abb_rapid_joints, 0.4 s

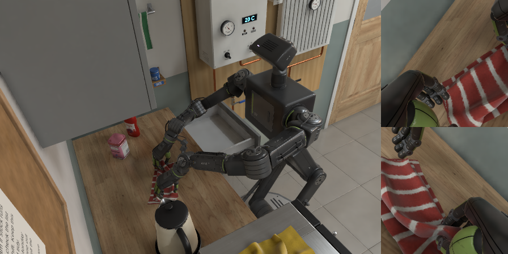R joints 47 31 -45 99 31 -80 37, 564 -149 939, 2 1 -100, 99 13 2, 0, tips 17 43 121, 21 58 125, 4 58 124, -13 57 122, -27 58 109. L joints 97 19 -113 79 72 -43 49, 606 24 963, 0 1 -100, -91 42 0, 41, tips 15 -19 124, 21 -75 125, 4 -75 125, -13 -75 122, -28 -77 110. Torso joints 465. Base. Camera 798 879 2002, -28 -73 -62, -90 43 -9
T_ROB_R: MoveAbsJ [46.5,30.9,-44.9,99.2,31.5,-80.2,36.9], vmax, fine, tool0;
T_ROB_R: g_MoveTo 0.1;
T_ROB_R: Set_thumb [16.6,43.3,121.3];
T_ROB_R: Set_index [20.7,58.3,124.8];
T_ROB_R: Set_middle [4.2,58.5,123.8];
T_ROB_R: Set_ring [-12.9,56.5,121.9];
T_ROB_R: Set_little [-27.4,58.0,109.4];
T_ROB_L: MoveAbsJ [96.8,18.6,-112.8,78.7,71.8,-42.7,48.6], vmax, fine, tool0;
T_ROB_L: g_MoveTo 41.1;
T_ROB_L: Set_thumb [14.9,-18.8,124.3];
T_ROB_L: Set_index [21.0,-74.8,125.5];
T_ROB_L: Set_middle [4.1,-74.8,125.4];
T_ROB_L: Set_ring [-12.8,-75.5,121.8];
T_ROB_L: Set_little [-27.7,-77.0,109.7];
Set_torso [464.8];
Set_base [0.0,0.0,0.0];

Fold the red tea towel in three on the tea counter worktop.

T_ROB_R: MoveAbsJ [47.0,30.9,-44.7,99.5,31.8,-80.9,36.8], vmax, fine, tool0;
T_ROB_R: g_MoveTo 0.0;
T_ROB_R: Set_thumb [17.7,57.5,116.1];
T_ROB_R: Set_index [20.5,45.1,120.3];
T_ROB_R: Set_middle [4.0,52.9,122.5];
T_ROB_R: Set_ring [-13.0,53.6,121.6];
T_ROB_R: Set_little [-27.4,55.5,109.4];
T_ROB_L: MoveAbsJ [97.0,18.8,-112.8,79.1,71.8,-42.9,48.7], vmax, fine, tool0;
T_ROB_L: g_MoveTo 41.2;
T_ROB_L: Set_thumb [15.1,-19.1,124.9];
T_ROB_L: Set_index [21.0,-74.3,125.4];
T_ROB_L: Set_middle [4.1,-75.1,125.3];
T_ROB_L: Set_ring [-12.8,-75.8,121.7];
T_ROB_L: Set_little [-27.8,-76.4,109.7];
